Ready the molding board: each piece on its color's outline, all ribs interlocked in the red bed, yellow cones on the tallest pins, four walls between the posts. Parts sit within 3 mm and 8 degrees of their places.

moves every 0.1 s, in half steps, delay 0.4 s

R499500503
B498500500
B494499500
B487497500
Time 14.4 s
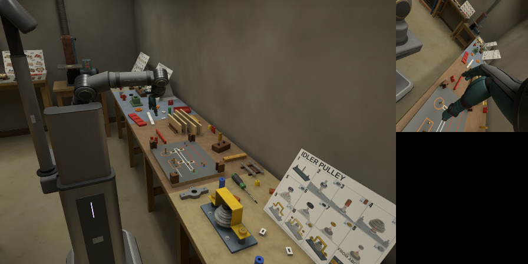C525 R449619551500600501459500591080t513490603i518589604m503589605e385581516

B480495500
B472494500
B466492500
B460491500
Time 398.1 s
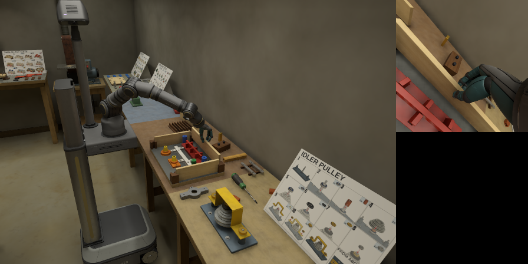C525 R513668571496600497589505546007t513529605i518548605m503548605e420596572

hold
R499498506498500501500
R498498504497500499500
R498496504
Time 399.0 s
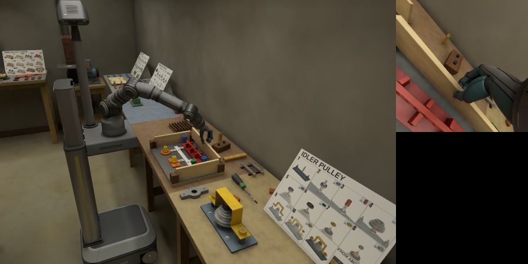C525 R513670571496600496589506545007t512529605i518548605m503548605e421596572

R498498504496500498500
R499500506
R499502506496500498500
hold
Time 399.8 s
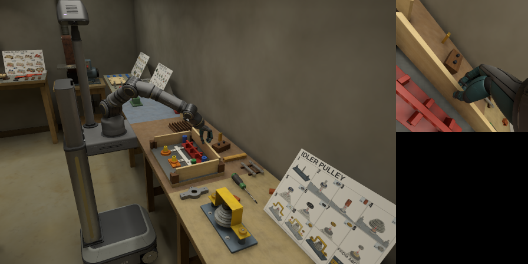C525 R513670571497600493589505545007t512529605i518548605m503548605e420595573

hold
R499502503
Rt502513496i499495498m501494497
Rt501505499i500498499m500498499
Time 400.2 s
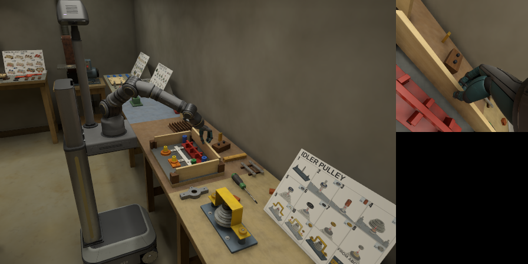C525 R513670571498600491589506545007t512529605i518548605m503548605e420595574

Rt500499500i500501500m500501500
Rt500499500
Rt500498500i500502500m500502500
R500500500t500498500i500502500m500502500
Rt500494499i500506500m500506500
Rt501495499i500507500m500506500
Ri500504500
Rt501499500i500502501
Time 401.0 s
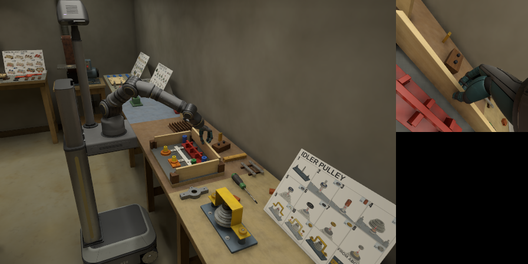C525 R513671571498600491589506545011t512526605i518550605m503549605e420595574

R501498502
R496498512
R489496527502500499500
R480496545503502498500
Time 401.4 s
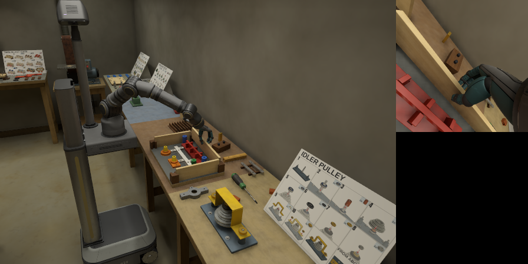C525 R513671571498600491589506545021t512522604i518556605m503555605e420595574

R471496561506502498500
R466494571506502498500
R464494578506502498500
R462494582507502500500
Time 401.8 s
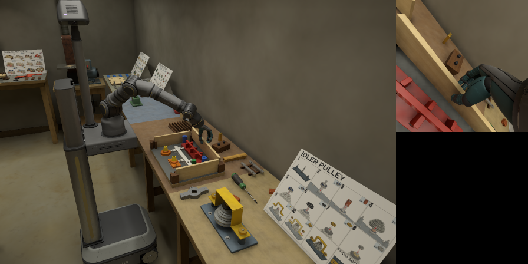C525 R512670573498600492589505545022t513522605i517557606m503556605e420594574

R462494582507504500500
R463494581507504500500
R464494575506502498500
R470494562504502499500
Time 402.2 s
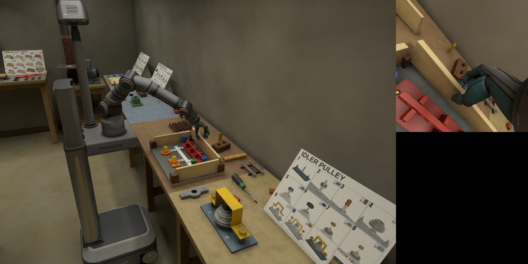C525 R507670584500600495590503544022t513522605i517557606m503556605e416589577

R478496546504502499500
R488498528
hold
R499500506
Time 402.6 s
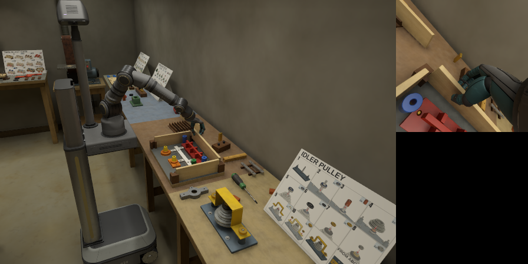C525 R501669596500600498591501543022t513522605i517557606m503556605e412583581

hold
hold
hold
Rt500504500i500496500m500498501
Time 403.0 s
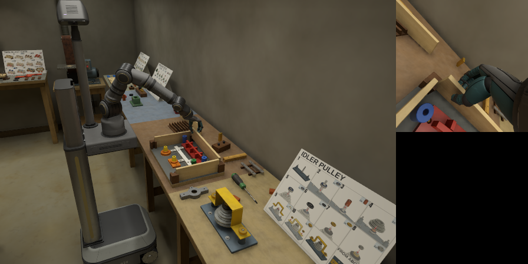C525 R499668601500600500591500542022t513522605i517557606m503556605e410581584

Rt500506500i500494500m500496501
Rt500506500i500494500m500495500
Rt500505500i500493500m500494500
Rt500505500i500493500m500494500
Rt500503500m500494500
Rt500504499i500495498m500498499
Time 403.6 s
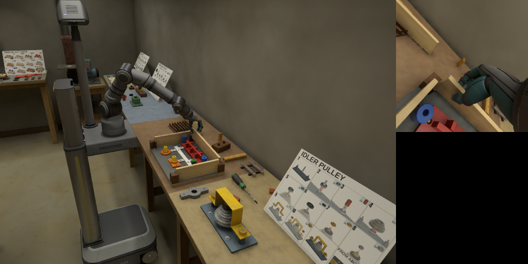C525 R499668601500600500591500542017t513524605i518554606m503555606e410581584

R498502501t501512496i499491496m501497498
R498506501t502520492i499487494m501495496
R498506501497500499500t502521491i499485493m501493496
R499508503t502521492i499484494m500492497
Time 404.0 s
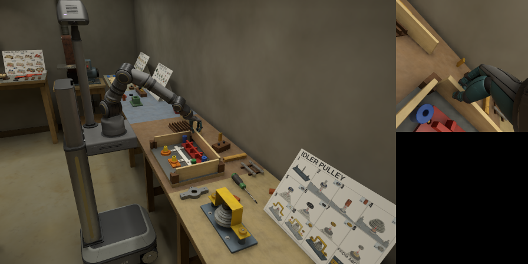C525 R499668601500600500591500542009t513527605i518549607m503549606e410581584

R499510503
R498512501497498499500m500493497
R498514501t503521492
R498516501
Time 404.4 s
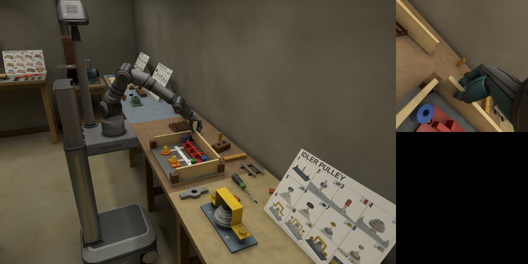C525 R499669601500600500591500542007t513529605i517548606m504549605e410581584

R498516501498500501500
hold
hold
hold
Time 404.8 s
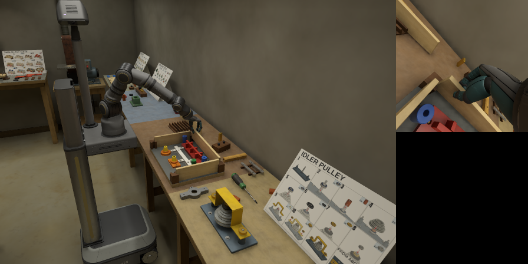C525 R499669601501600498591500542006t512529604i516548606m503548605e410581584

R499512498
R497512495
hold
R497512492
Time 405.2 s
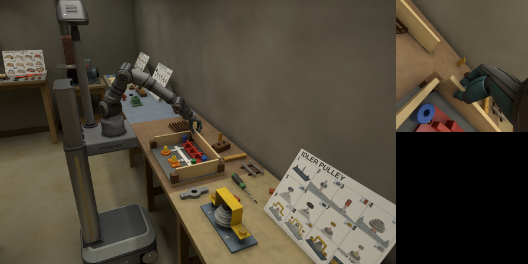C525 R499669601502600497591500542006t512529604i515548606m503548605e410581584

hold
hold
R502512496
R506512498
hold
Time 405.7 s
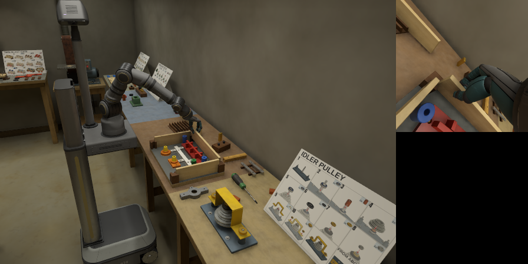C525 R499669601502600497591500542006t512530604i515548606m503549605e410581584

hold
R499512496
R495512493
hold
hold
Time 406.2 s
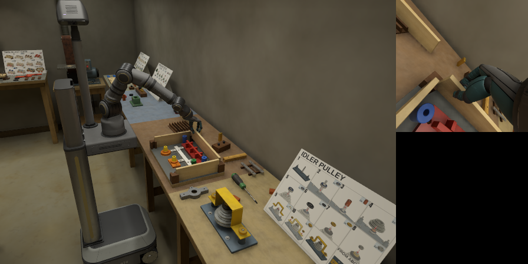C525 R499669601501600497591500542006t513529604i516548606m503549605e411581584

R502512496t502520492i501483493m500494498
R506512498
hold
hold
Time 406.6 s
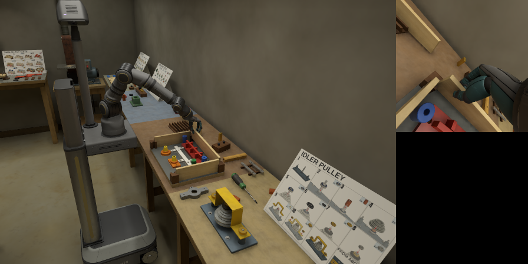C525 R499669601502600497591500542006t513530604i516548606m503549605e410581584

R501512497i499485493
R498512497
hold
hold
